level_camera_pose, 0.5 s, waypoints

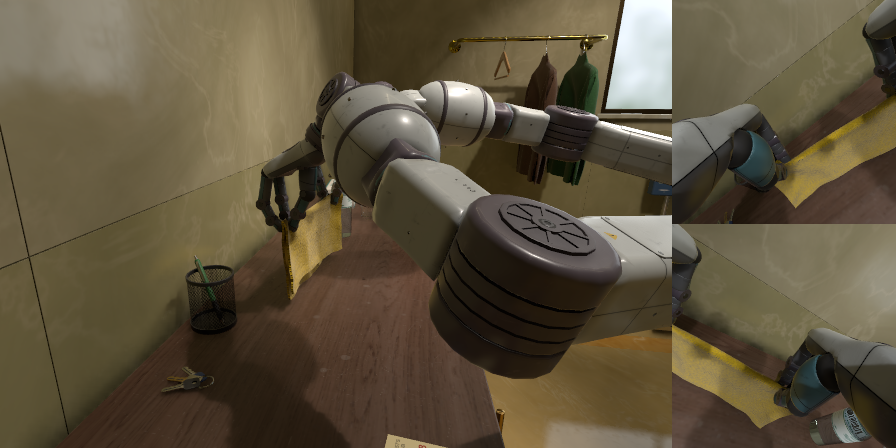R -20 221 985, -4 100 2, -94 -4 33, 0, tips 22 42 154, 32 61 155, 7 61 153. L -90 222 775, -3 100 2, 94 4 -33, 0, tips 13 -49 151, 26 -65 155, 5 -71 154. Camera 387, 0 28 96, 100 0 0
R495555496496600502406496533000t500500500i500500500m500500500 L478556444497600502594504467000t500500500i500500500m500500500

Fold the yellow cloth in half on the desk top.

R495555497496600502406496533000t502531488i496480491m500494497 Lt511474490i502521491m501509496
